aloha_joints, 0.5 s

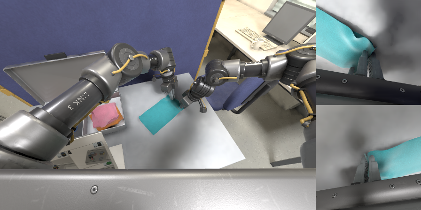R joints 88 31 -112 108 -51 -13 122, 506 -145 16, 15 26 -95, -66 74 10, 6. L joints 88 -20 -138 38 -40 52 49, 571 -89 17, -25 -24 -94, 84 -53 -8, 6. Torso joints 716. Base. Head 0 56. Camera 121 0 600, 56 0 -83, 0 -100 0
[1.542, -0.356, -2.417, 0.667, -0.706, 0.909, 0.856, 0.05, 1.527, 0.537, -1.948, 1.881, -0.897, -0.234, 2.123, 0.05, 0.716, 0.000, 0.000, 0.000, -0.002, 0.981]

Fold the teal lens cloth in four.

[1.558, -0.335, -2.384, 0.717, -0.722, 0.873, 0.855, 0.00, 1.531, 0.534, -1.943, 1.894, -0.905, -0.239, 2.139, 0.00, 0.716, 0.000, 0.000, 0.000, -0.002, 0.981]
